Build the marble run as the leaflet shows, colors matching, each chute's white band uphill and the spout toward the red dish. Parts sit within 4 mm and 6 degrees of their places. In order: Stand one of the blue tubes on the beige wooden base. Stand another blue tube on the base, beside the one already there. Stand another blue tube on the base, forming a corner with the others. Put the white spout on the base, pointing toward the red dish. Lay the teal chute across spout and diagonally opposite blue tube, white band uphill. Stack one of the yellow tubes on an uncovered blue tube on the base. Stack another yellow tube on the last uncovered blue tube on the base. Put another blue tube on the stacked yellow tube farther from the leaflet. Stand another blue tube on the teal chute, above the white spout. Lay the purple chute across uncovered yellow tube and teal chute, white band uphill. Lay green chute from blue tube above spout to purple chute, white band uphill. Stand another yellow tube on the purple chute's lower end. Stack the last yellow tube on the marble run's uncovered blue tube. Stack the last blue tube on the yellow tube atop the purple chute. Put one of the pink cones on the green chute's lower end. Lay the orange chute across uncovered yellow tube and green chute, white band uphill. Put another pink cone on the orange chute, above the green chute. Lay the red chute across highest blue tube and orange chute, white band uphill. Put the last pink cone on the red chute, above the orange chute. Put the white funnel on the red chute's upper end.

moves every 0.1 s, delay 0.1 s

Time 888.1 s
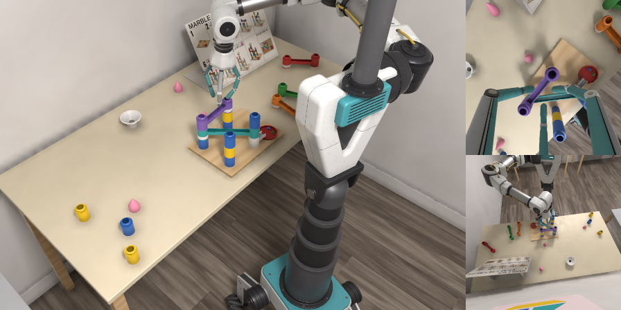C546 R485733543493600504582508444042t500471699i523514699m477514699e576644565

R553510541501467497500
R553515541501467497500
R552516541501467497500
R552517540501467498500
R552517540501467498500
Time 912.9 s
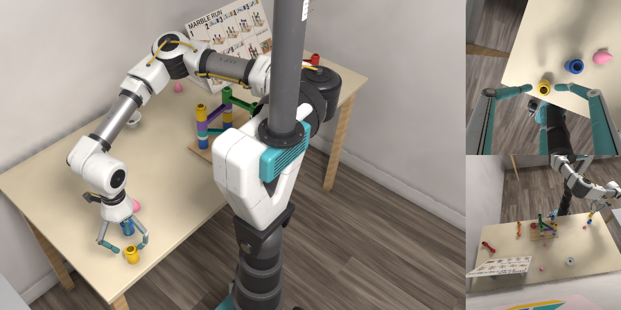C546 R424759413500600500575500566055t500466700i529517699m471517699e459657489

R500522500
R500530500
R501531499
R500525499
R500517499t500506500i496497500m504498500
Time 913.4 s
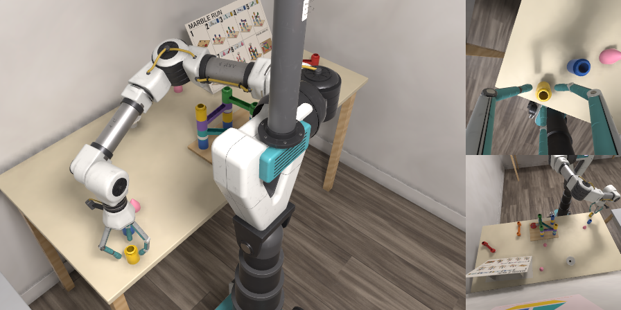C546 R424768413500600500575500566055t500466700i529517699m471517699e458662487

R500509500t500512500i491494500m509495500
Rt500512500i490494500m510494500
Rt500505500i496498500m503498500
Rt500503500i496498500m503498500
Rt500506498i493496498m506496498
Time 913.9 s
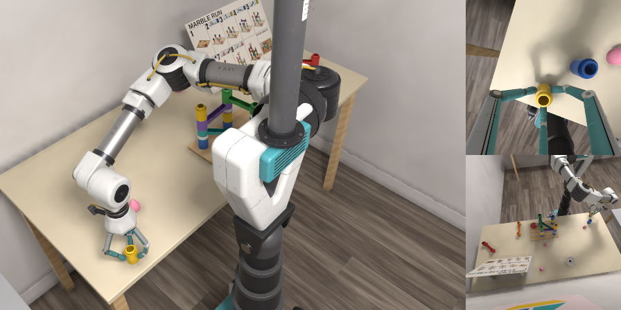C546 R424773413500600500575500566035t500477700i521512700m478513699e458665487

Rt500513496i485491495m515491495
Rt500518494i479488492m521488492
Rt500516495
Ri481487493
R500494499m519487493
R501483499
R504471507
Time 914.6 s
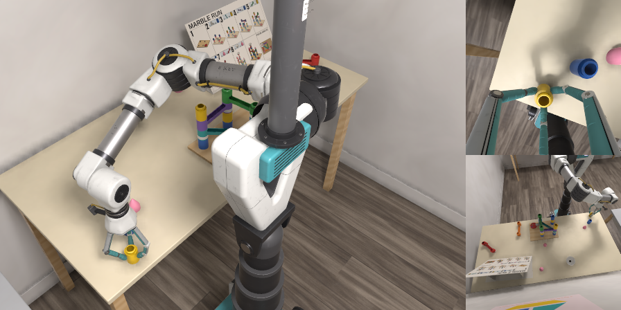C546 R424773413500600500575500566031t500480699i519512699m481512698e458665487

R511462522
R518462538
R524468550
R528475557
R529479560e544479553
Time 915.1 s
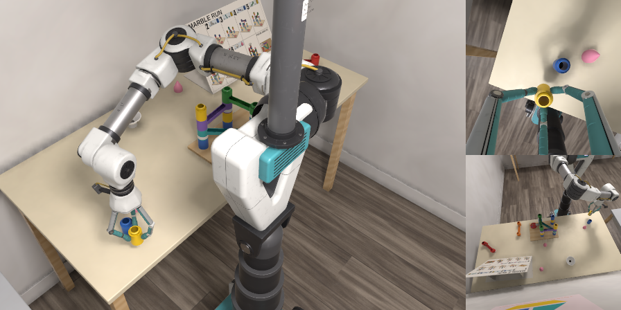C546 R428760423500600500575500566031t500480699i519512699m481512699e465655498

R529480561e548477551
R529481560
R529481560500499499500
R529481560
R529481560
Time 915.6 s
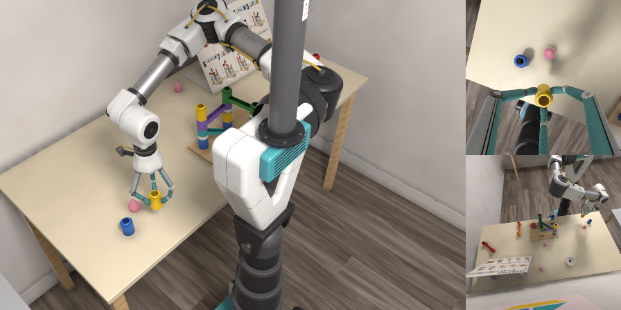C546 R439752447499600500575501566031t500480699i519512699m481512699e485647520

R529481560
R526483554e561487528
R522486544
R515490530
R508494516
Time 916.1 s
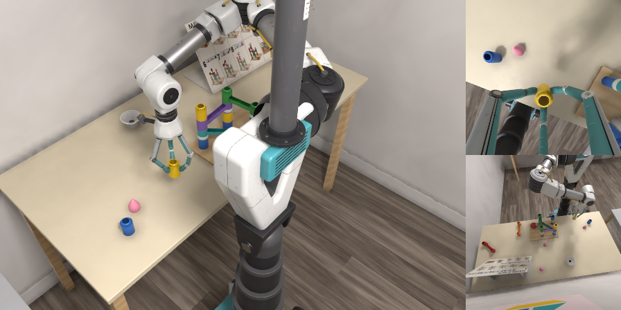C546 R452744474500600499575501566031t500480699i519512699m481512699e510641533

Ri481486492
hold
hold
hold
R500499498 B497498500
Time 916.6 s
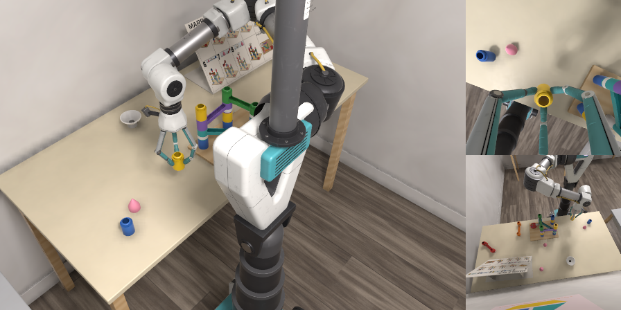C546 R454743478500600500575500566031t500480699i519512699m481512698e514641535

B488490499
B476478498
B467469497
B463467497
B466470497
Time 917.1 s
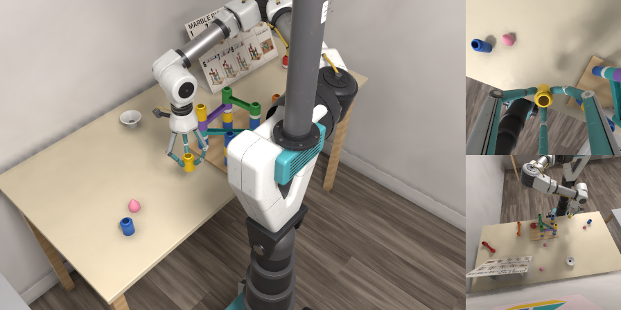C546 R465743477501600500575499566031t500480699i519511699m481512698e528641535

B475478497
B488490498
hold
hold
hold
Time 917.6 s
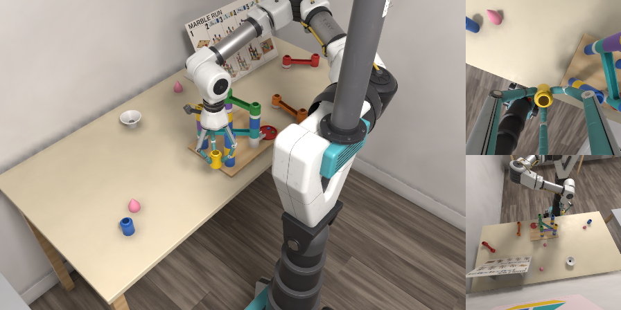C546 R482743480500600499576501565031t500480699i519511699m481512698e542641535

hold
hold
Ri482485492m518486493
hold
hold
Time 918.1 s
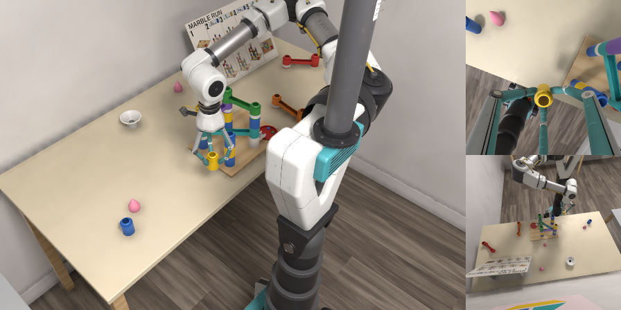C546 R481743479500600500576500565031t500480699i519511699m481512698e542641535

hold
hold
R504492506
R508485516
R514474529
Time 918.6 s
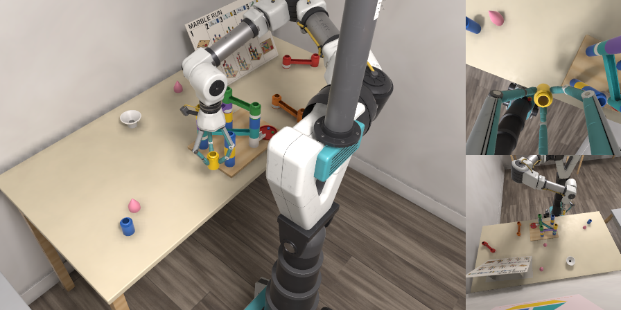C546 R481743479500600500576500565031t500479699i519511699m481511698e543641535

R518466538
R521461545500499500500
R522461546
R520469543e551492502
R517480537
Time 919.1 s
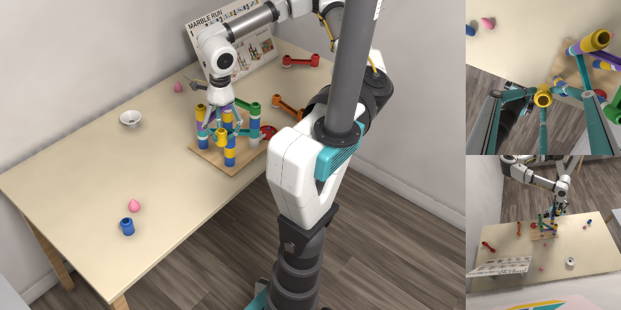C546 R488730495500600500575500566031t500479699i519511699m481511698e563637538

R511496525
R506508512
R502512503
R500510499
hold
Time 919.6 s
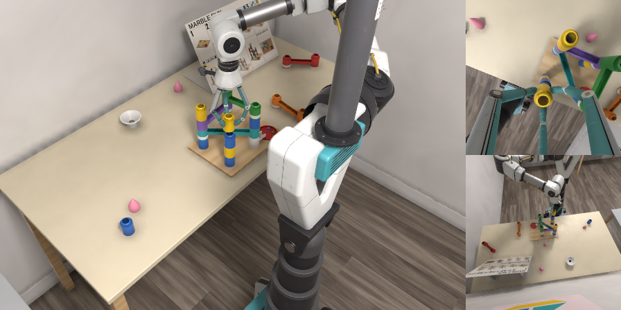C546 R493727506500600499575500566031t500479699i519511699m481511698e573637539

R500501498501500500500
hold
hold
hold
hold
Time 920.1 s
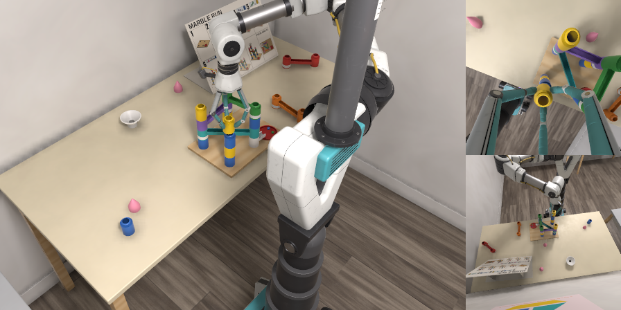C546 R493729506500600500575500566031t500479699i519511699m481511698e572637539

R500499499
R501499499
hold
R501499499
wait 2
R501500500
R502502501i483485493
R502504501
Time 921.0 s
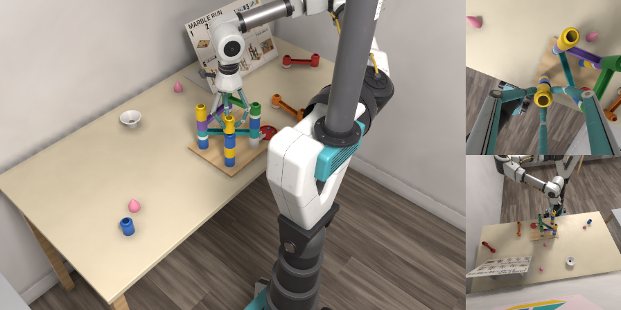C546 R493730506500600500575500566031t500479699i519511699m481511698e573637539

R501506500
R501507499
R500508499
R500509499
R500508499
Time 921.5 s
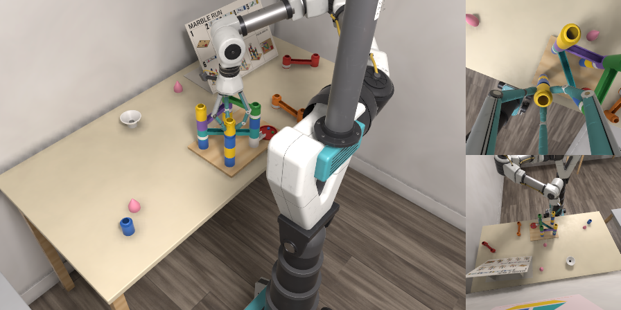C546 R494732507500600500575500566031t500479699i519510699m481511698e573639539

R500507498
R500506498
hold
hold
hold
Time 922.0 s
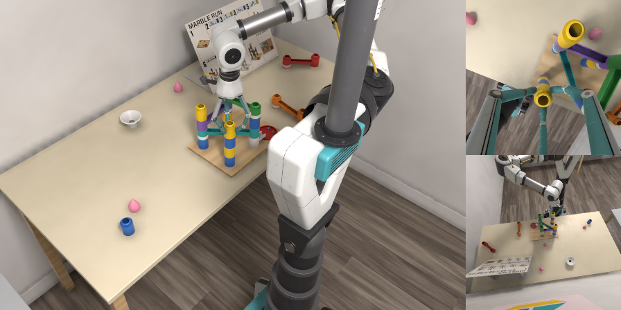C546 R494736507500600500575500566031t500479699i519510699m481511698e572640539

R500499499t500512496i487489495m513490495
Rt500504499i495496499m504496499
R500498499t500499500i501500500m499500500
R500497498i501501500m499501500
R500496498t500499500i502501500m499501500
R500492498t500498500i502501500m498501500
R500478499t500494500i505503500m495503500
R497465496t500490500i507505500m492505500e506486498
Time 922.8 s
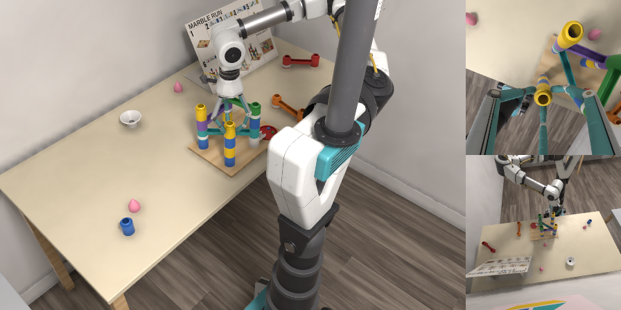C546 R494735507500600500575500566036t500476699i522512699m479512699e573640539

R485465485i506504500e487483497
R471476472e464484496
R458494462e445491495
R452507457i501501500e437498493
R451516454e433503489
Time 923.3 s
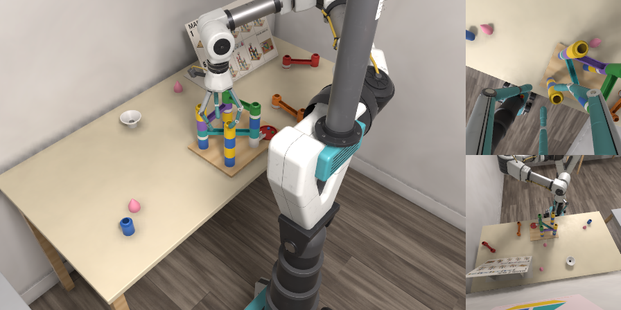C546 R484725498500600500575499566055t500466699i529516699m471517699e563634538

R451519453e434507486
R451520454e437508483
R451520454e438511479
R452520454e441511476
R451520454
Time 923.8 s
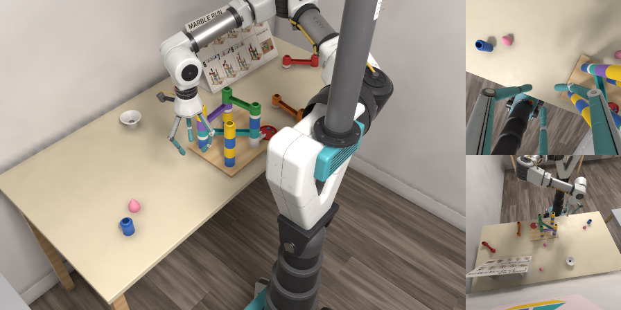C546 R465732481501600500575499566056t500466699i530517699m471517699e534636531

R452520454
R451520455
R451520455
R451520455
R452520454
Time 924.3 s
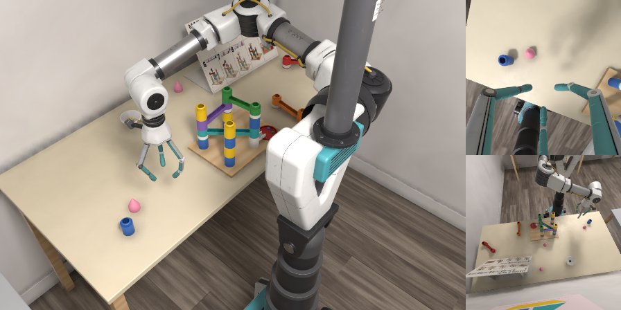C546 R443742461501600500575499566056t500466699i530517699m471517699e509642517

R452520454
R452520454
R453522456
R460523462
R470524471
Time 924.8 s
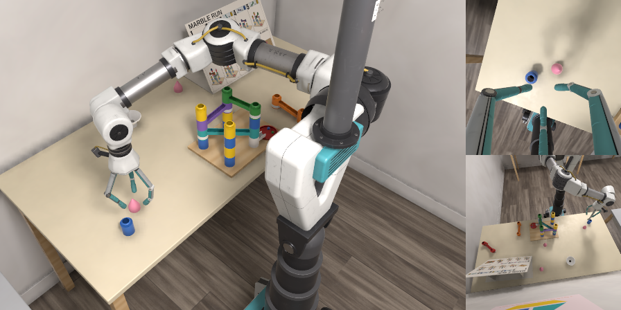C546 R423751443501600500575499566056t500466699i530517699m471517699e491652497

R483522483
R492518492
R498511498
R500505499
hold
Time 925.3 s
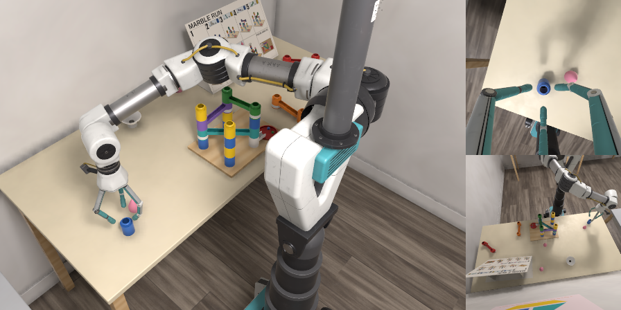C546 R416759437501600500575499566056t500466699i530517699m471517699e485659487

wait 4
R501499500
hold
hold
hold
R500508500
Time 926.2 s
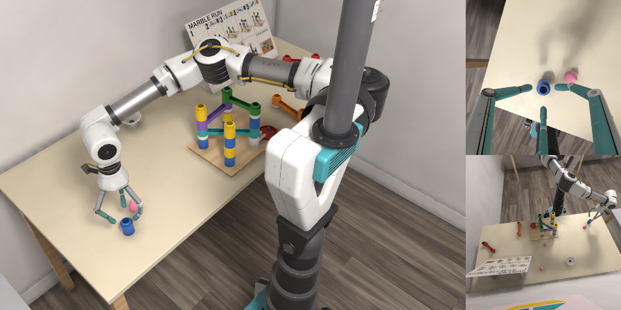C546 R416759437500600500575500566056t500466699i530517699m471517699e485659487

R500517500
R500528500e499516494
R500531499e499518493
R500528499e499517493
R500521499t500502500i498499500m501499500
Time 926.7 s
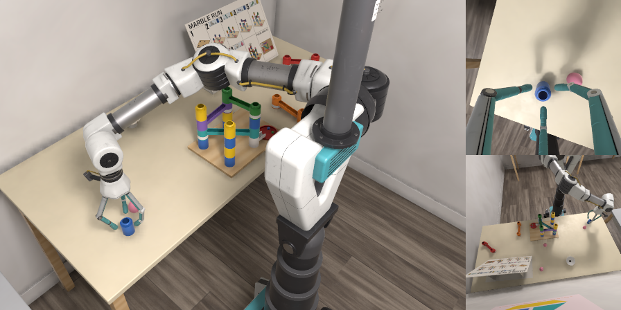C546 R416767438500600500575500566056t500466699i530517699m471517699e485664486

R500512499t500508500i493496500m506496500
R500506499t500512500i490494500m509494500
Rt500511500i490494500m509495500
Rt500503499i496498499m503498499
Rt500507498i491495497m510495497
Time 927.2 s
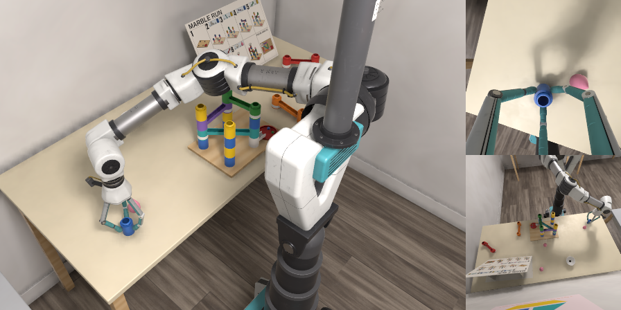C546 R416773438500600500575500566034t500477699i520512699m479512699e484667484

Rt500512496i485491495m516491495
Rt500514496i483490495m517490495
R501499499i483490494
R501493499m516489494
R501483499t500514496m517489494
R504470506i483489494
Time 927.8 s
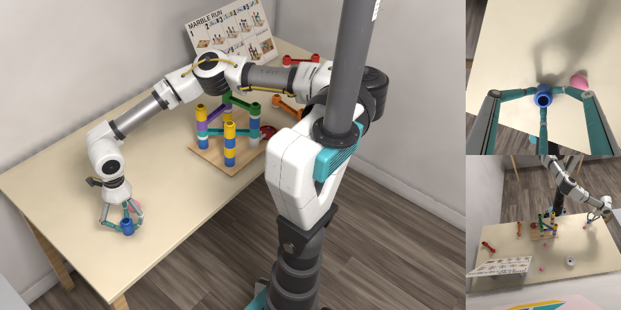C546 R416773438500600500575500566031t500478698i518511699m481511698e485667485

R511459517m518489494
R518456530
R524458540
R529463547
R530466550
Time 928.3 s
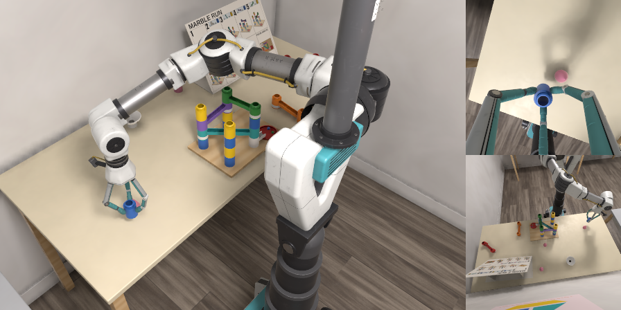C546 R421758446500600500575500566031t500478698i518511699m481511698e490656495

R531468551
R531469551
R531469551m517488494e541478538
R531470550e542480535
R531469550e544481533
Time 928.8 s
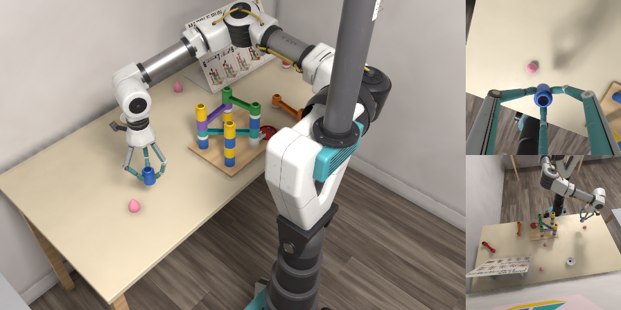C546 R434745468499600500575500566031t500478698i518511699m481511698e506646514

R531469550e545483530
R530469550e545485527
R530469550i483488494m517488494e547485525
R530469550e546488522
R531469551e548487520
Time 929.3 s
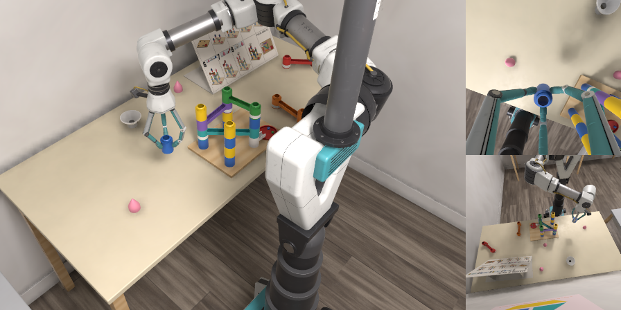C546 R446733489500600500575500566031t500478698i518511699m481511698e525639527

R531469550
R531469550
R530469550
R530469551
R529474548
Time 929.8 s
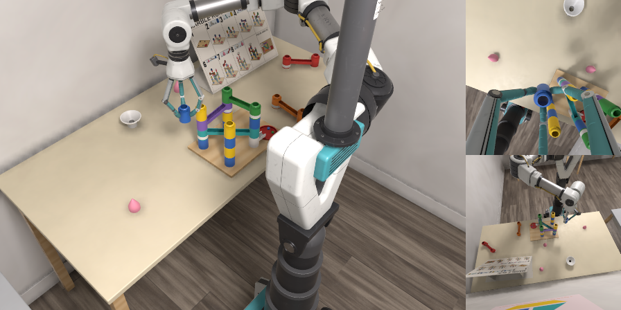C546 R459720511500600500575500566031t500478698i518511699m481511698e544634534

R526483543
R520496532
R511508519i484487494m517488494
R505513507e505506502
R501513500e502504501
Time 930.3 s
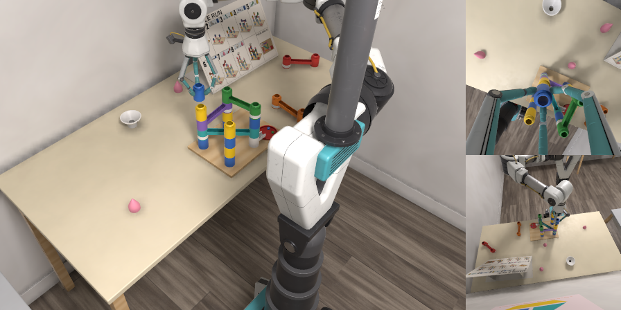C546 R469714528500600500575500566031t500478698i518511699m481511698e557634537

R500508498
hold
hold
hold
hold
hold
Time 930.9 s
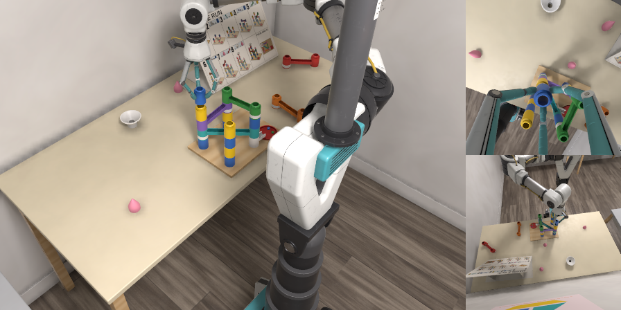C546 R469718529500600500575500566031t500478698i519510699m481511698e557635537

hold
R500498498i483487493m516487494
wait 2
R500502497
R500506497
R500509497
